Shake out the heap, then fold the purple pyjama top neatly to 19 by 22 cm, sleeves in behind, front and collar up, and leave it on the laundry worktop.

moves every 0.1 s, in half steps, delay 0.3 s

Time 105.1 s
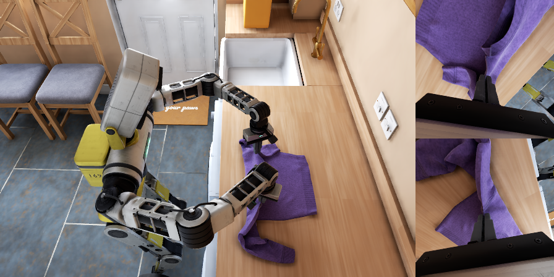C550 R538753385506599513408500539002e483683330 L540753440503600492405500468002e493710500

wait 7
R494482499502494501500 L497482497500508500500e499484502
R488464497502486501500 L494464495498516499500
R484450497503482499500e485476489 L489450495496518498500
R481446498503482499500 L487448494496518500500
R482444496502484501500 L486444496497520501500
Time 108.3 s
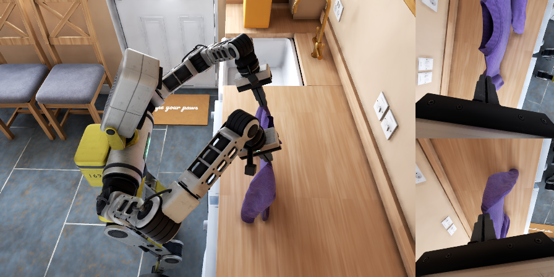C550 R536677380543588520410544500002e464659325 L539677435541588476411544510002e486674496

R503458497501494483500 L503460497497506483500
R503474499 L503476499498504490500
hold
hold
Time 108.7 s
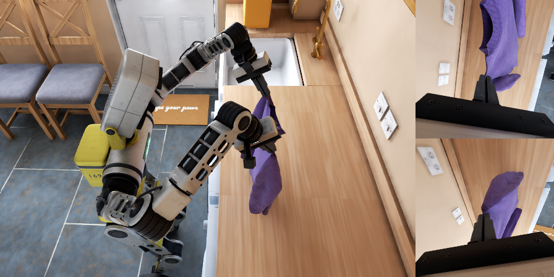C550 R537668380553582522416555497002e461656325 L540668434550582473417554513002e485671495

L500500500
hold
hold
hold
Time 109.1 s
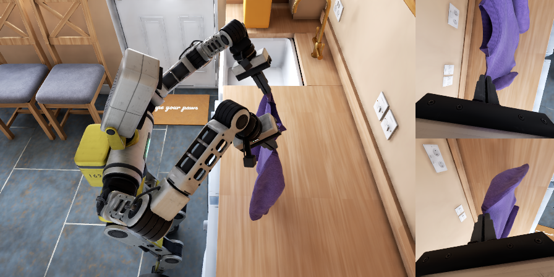C550 R537666379555581523418557496002e460656324 L541666435552581471419557513002e484670496

hold
hold
hold
hold
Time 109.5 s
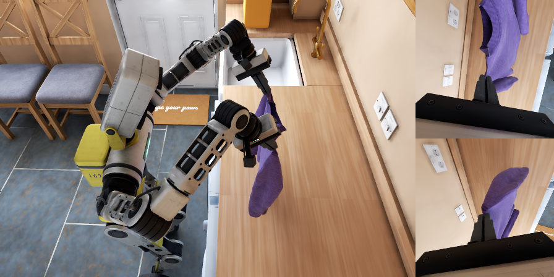C550 R537666379555581523418557496002e460656324 L540666434552581471419557513002e484670496

hold
hold
hold
hold
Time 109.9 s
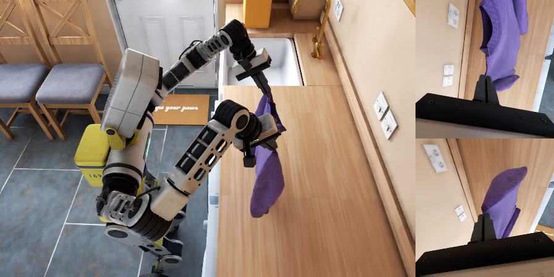C550 R537666379554581523418557496002e460656324 L540666434552581471419557513002e484670496

hold
hold
hold
hold
